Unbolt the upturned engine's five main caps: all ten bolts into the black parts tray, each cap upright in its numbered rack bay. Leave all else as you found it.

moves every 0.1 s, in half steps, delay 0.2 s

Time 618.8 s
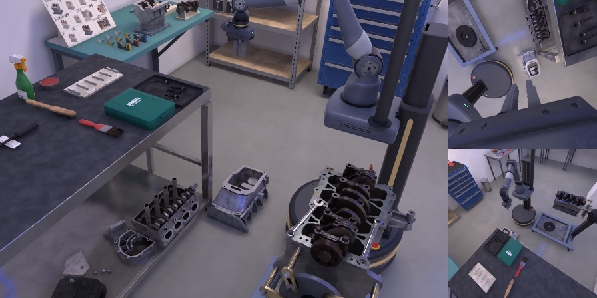C536 R524698681501600500418500557019e605619670

B433499501
B429499501
B429499501
B429499501
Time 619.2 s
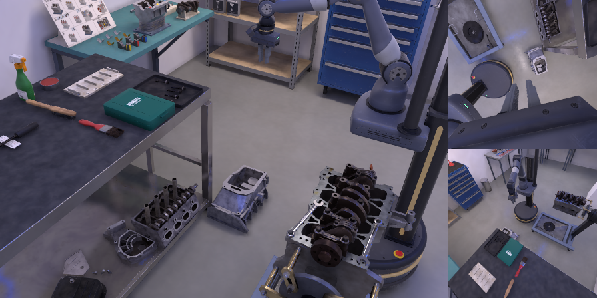C536 R550698667501600500418500557019e632619656

B428500500
B429500500
B430499501
B434499501
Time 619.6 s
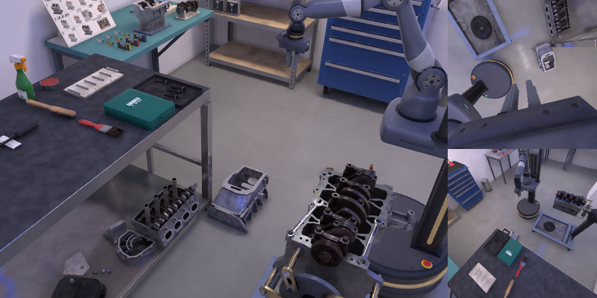C536 R578698653501600500418500557019e659619642

B439499501
B442499501
B447499501
B453500500
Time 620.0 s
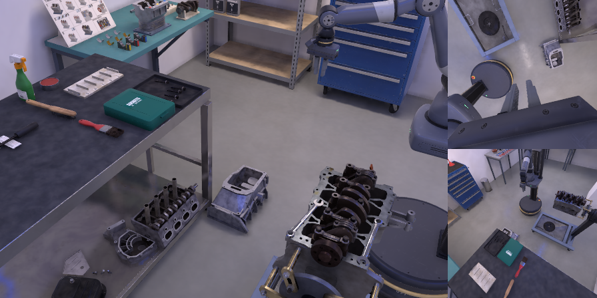C536 R605698639500600500417500556019e683619630

B459500500
B466500500
B472499501
B480500501
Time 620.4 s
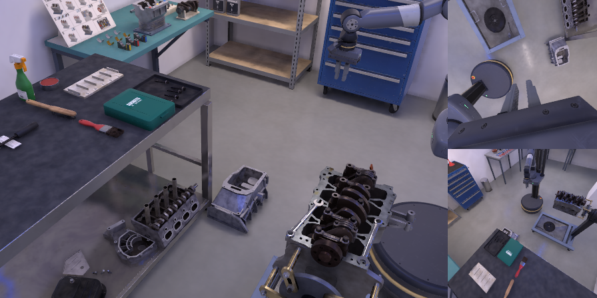C536 R619698632500600501417500556019e700619621

B487500500
hold
B495504500
B488512500
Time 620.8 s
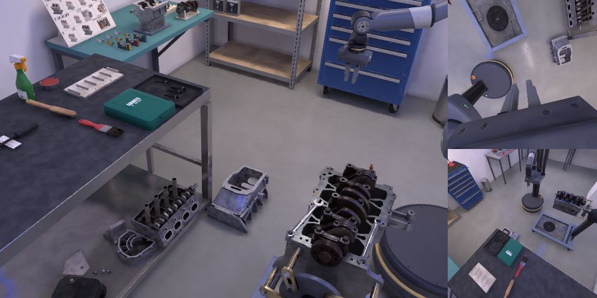C536 R624698629500600501417500556019e705619619

B479521500
B471530500
B464536500
B460541500
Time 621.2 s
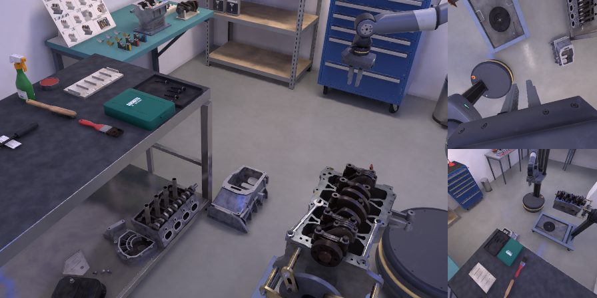C536 R628698619501600500417500556019e709619607

B456544501
B455546501
B455546500
B456545500
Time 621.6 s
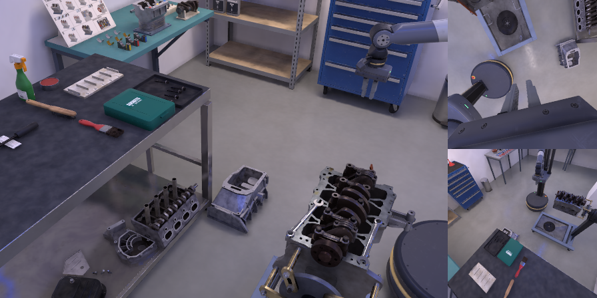C536 R635698593501600500417500556019e717619583

B460540500
B465534500
B472528500
B481520500
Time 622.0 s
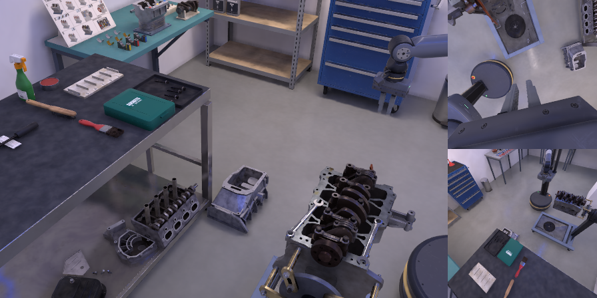C536 R644698567500600501417500556019e724619559

B489511500
B496505500
B500508500
B501518500
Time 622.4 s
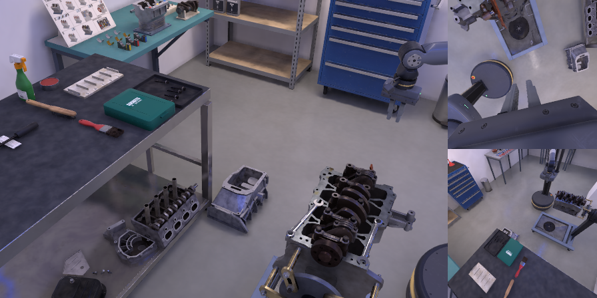C536 R646698562500600501417500556019e727619551

B501529500
B502538500
B502546500
B502554499
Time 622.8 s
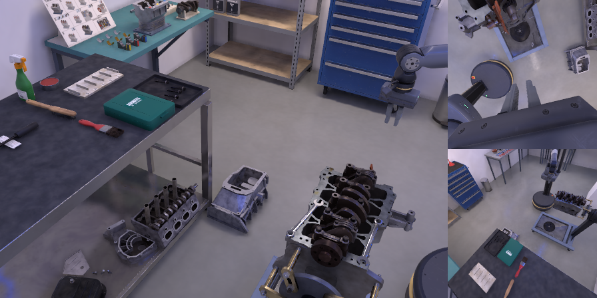C536 R640698552500600500417500556019e721619541

B502559499
B503564500
B503566500
B503568499
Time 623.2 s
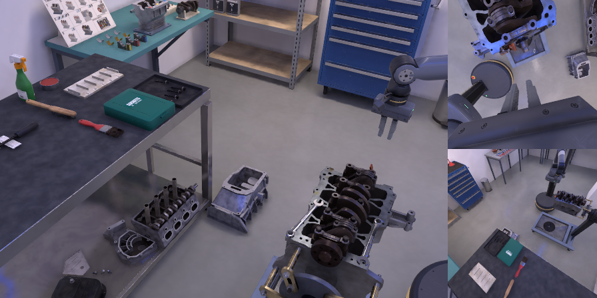C536 R627698530500600500417500556019e708619519

B502568499
B502565500
B502563500
B502557499
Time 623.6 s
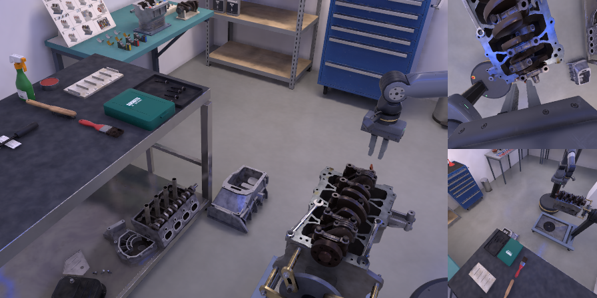C536 R613698505501600500417500556019e694619494

B502551499
B502544500
B502535500
B501525500
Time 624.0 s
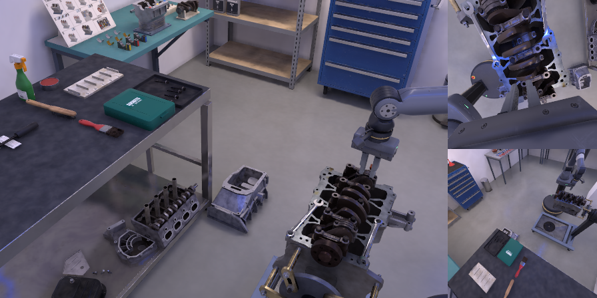C536 R602698485501600501417500556019e683619475

B500515500
hold
hold
hold
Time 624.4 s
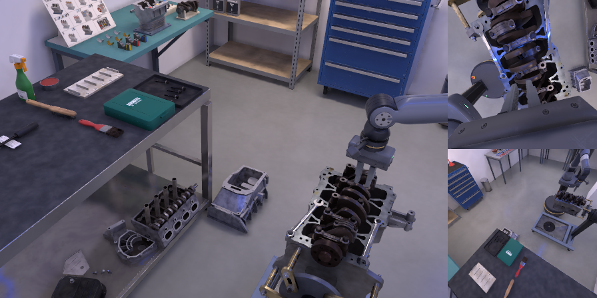C536 R598698479501600501417500556019e680619468

hold
R504510497
R511522495500498500500
R511536493500496500500
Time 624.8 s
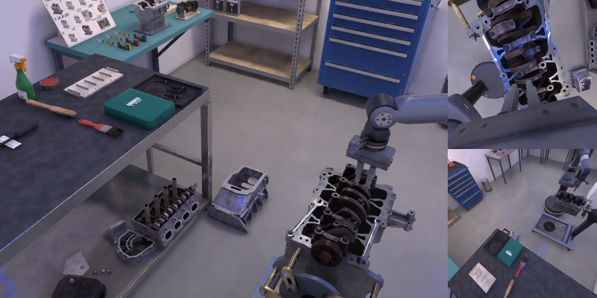C536 R599699479501600500417500556019e680619468

R511546493500496500500
R508542497500496500500
R504528501
R502512502
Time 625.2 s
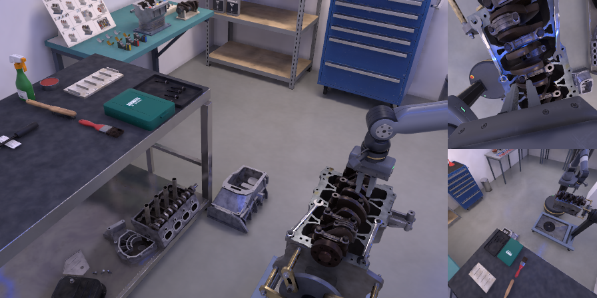C536 R600708478501600501416500554019e679619468

hold
hold
R500502500
R496508499
R496510499
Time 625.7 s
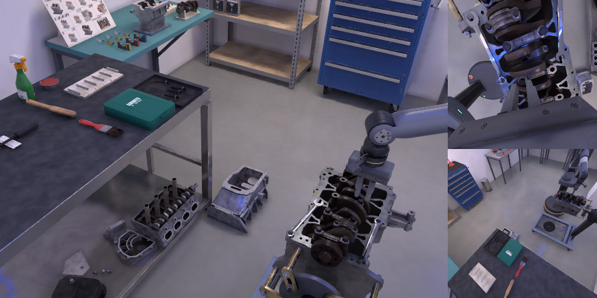C536 R600710478501600501416500554019e678620468

R500510500
R502510500
R502510500
R502510502
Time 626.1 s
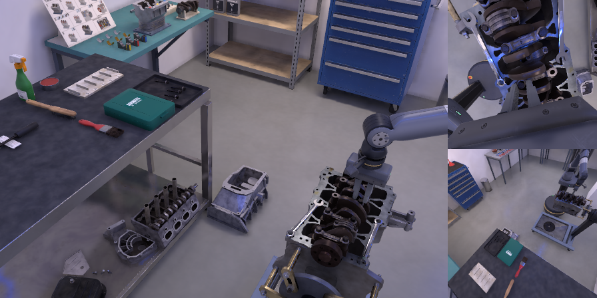C536 R599712478501600501416500554019e676621468

R504510503
R504508503
hold
hold
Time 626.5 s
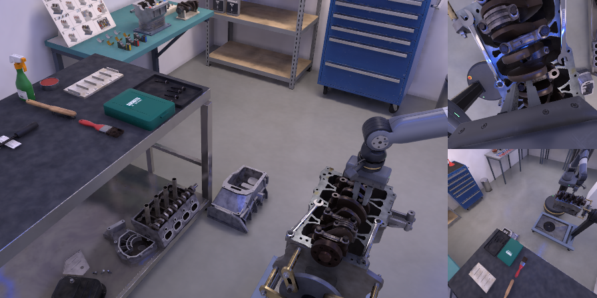C536 R600715478501600501416500554019e676621468

R502498500
hold
hold
R504498501500500500481
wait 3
